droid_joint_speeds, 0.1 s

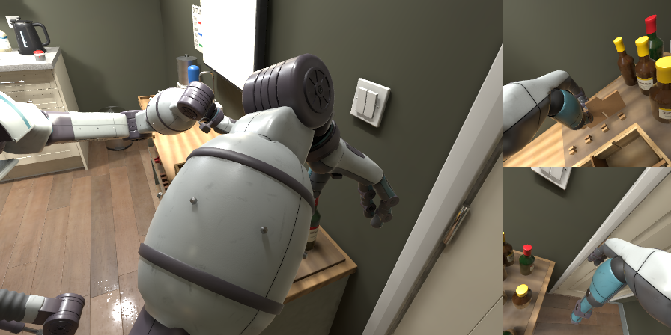R joints 118 37 -52 96 -124 99 -136, 852 -172 1069, 0 0 -100, 100 0 0, 119, tips 21 -13 152, 30 130 154, 6 130 155. L joints 90 51 -39 120 42 -96 53, 755 267 915, 8 3 -100, -98 -16 -9, 0, tips 22 -47 153, 30 -68 154, 6 -67 155. Torso joints 280. Base. Camera 636 -504 1397, 16 83 -54, 99 -17 4

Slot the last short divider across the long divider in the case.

[0.00, 0.00, 0.00, 0.00, 0.00, 0.00, 0.00, 0.00, 0.000, 0.000, 0.000, 0.000, 0.000, 0.000, 0.000, 0.000, 0.000, 0.01, 0.15, 0.16, 0.02, 0.49, 0.35, -0.69, 1.00, 0.000, 0.000, 0.000, 0.000, 0.000, 0.000, 0.000, 0.000, 0.000, 0.000, 0.000, 0.000, 0.00]
